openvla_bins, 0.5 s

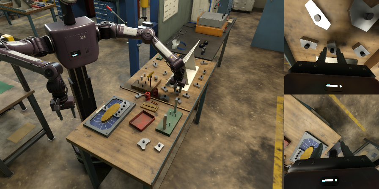R -405 121 1041, 2 77 63, -97 17 -17, 59. L 280 -32 1505, 11 64 76, -91 -25 34, 32. Base. Camera 1826, -2 -77 -63

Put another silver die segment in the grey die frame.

128 128 128 128 128 128 138 126 128 127 128 128 128 73 128 128 128
